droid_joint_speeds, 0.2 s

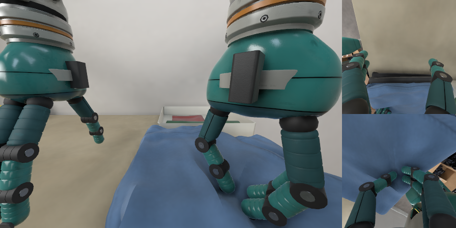R joints 137 53 -104 141 94 -62 -113, 300 -77 56, 0 0 -100, -70 -71 0, 10, tips 0 -13 144, 12 13 146, -12 14 146. L joints 127 72 -98 140 94 -70 -87, 345 150 63, 0 0 -100, 100 0 0, 126, tips 0 75 145, 12 -74 147, -12 -74 146. Torso joints 377. Base. Head 0 14. Camera 188 0 170, 97 0 -25, 0 -100 0

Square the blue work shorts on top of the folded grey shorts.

[0.02, 0.02, 0.02, 0.01, 0.03, -0.01, -0.01, 0.91, 0.000, 0.000, 0.000, 0.000, 0.000, 0.000, 0.000, 0.000, 0.000, 0.00, 0.00, 0.00, 0.00, 0.00, 0.00, 0.00, 0.00, 0.000, 0.000, 0.000, 0.000, 0.000, 0.000, 0.000, 0.000, 0.000, 0.000, 0.000, 0.000, 0.00, 0.00, 0.00]
